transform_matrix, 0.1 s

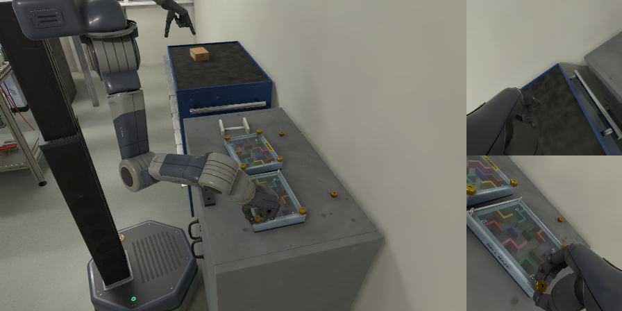R 305 -539 51, 0 0 -100, 100 6 0, 12, tips 14 32 124, 24 60 125, 6 60 125, -10 43 56, -22 42 51. L 402 291 302, 0 0 -100, -99 12 0, 71, tips 15 12 123, 15 -104 124, 6 -44 74, -10 -41 66, -21 -39 60. Base. Camera 17 -979 643, 36 72 -60, 90 -44 0
right matrix: -0.057 0.998 -0.003 0.305 0.998 0.057 0.004 -0.539 0.004 -0.003 -1.000 0.051; gripper: 0.012; thumb: 0.014 0.032 0.124; index: 0.024 0.060 0.125; middle: 0.006 0.060 0.125; ring: -0.010 0.043 0.056; little: -0.022 0.042 0.051
left matrix: -0.121 -0.993 -0.003 0.402 -0.993 0.121 0.001 0.291 0.000 0.003 -1.000 0.302; gripper: 0.071; thumb: 0.015 0.012 0.123; index: 0.015 -0.104 0.124; middle: 0.006 -0.044 0.074; ring: -0.010 -0.041 0.066; little: -0.021 -0.039 0.060
base: 0.000 0.000 0.000

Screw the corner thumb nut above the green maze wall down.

right matrix: 0.166 0.986 0.004 0.305 0.986 -0.166 0.000 -0.539 0.001 0.004 -1.000 0.051; gripper: 0.000; thumb: 0.016 0.041 0.121; index: 0.023 0.055 0.123; middle: 0.006 0.055 0.123; ring: -0.010 0.044 0.055; little: -0.021 0.042 0.051
left matrix: -0.121 -0.993 -0.003 0.402 -0.993 0.121 0.000 0.291 0.000 0.003 -1.000 0.302; thumb: 0.015 0.013 0.123; index: 0.015 -0.106 0.124; middle: 0.006 -0.044 0.075
